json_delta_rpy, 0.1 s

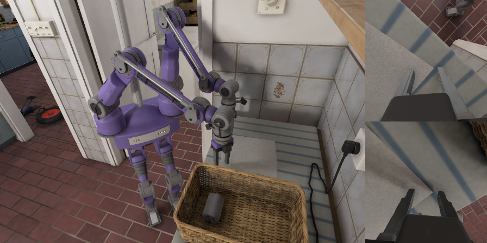R 469 201 27, -1 1 -100, 5 -100 -1, 42. L 301 341 27, 1 0 -100, -100 -3 -1, 42. Camera 1007 -160 715, -76 29 -58, 41 91 -8

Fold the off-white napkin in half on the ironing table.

{"right": {"position": {"x": 0.2, "y": 0.2, "z": -4.5}}, "left": {"position": {"x": 0.2, "y": 0.0, "z": -4.7}}}
